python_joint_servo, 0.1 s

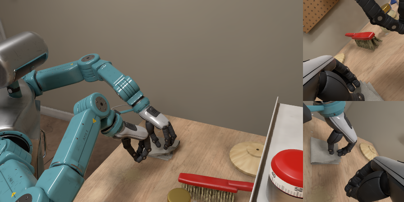R joints 140 74 -92 134 84 -86 60, 471 -281 90, 0 0 -100, 100 0 0, 0, tips 14 47 123, 22 51 125, 6 51 124. L joints 119 -5 -92 74 73 -53 41, 582 -192 42, 11 -12 -99, -67 72 -16, 14, tips 15 -33 124, 21 -61 125, 5 -62 125. Torso joints 133. Camera 330 -940 642, 25 84 -48, 95 -31 -5
right.servo_j([2.437, 1.291, -1.608, 2.341, 1.468, -1.502, 1.048])
right.gripper.move(0.000)
right.move_thumb(0.014, 0.047, 0.123)
right.move_index(0.022, 0.051, 0.125)
right.move_middle(0.006, 0.051, 0.124)
left.servo_j([2.084, -0.088, -1.598, 1.291, 1.280, -0.918, 0.722])
left.gripper.move(0.014)
left.move_thumb(0.015, -0.033, 0.124)
left.move_index(0.021, -0.061, 0.125)
left.move_middle(0.005, -0.062, 0.125)
torso.move(0.133)

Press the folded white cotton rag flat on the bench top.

right.servo_j([2.438, 1.291, -1.608, 2.340, 1.469, -1.502, 1.048])
right.move_thumb(0.020, 0.079, 0.104)
right.move_index(0.019, 0.028, 0.113)
right.move_middle(0.005, 0.041, 0.119)
left.servo_j([2.073, -0.100, -1.603, 1.280, 1.268, -0.910, 0.726])
left.gripper.move(0.006)
left.move_thumb(0.015, -0.036, 0.124)
left.move_index(0.021, -0.057, 0.125)
left.move_middle(0.005, -0.057, 0.125)
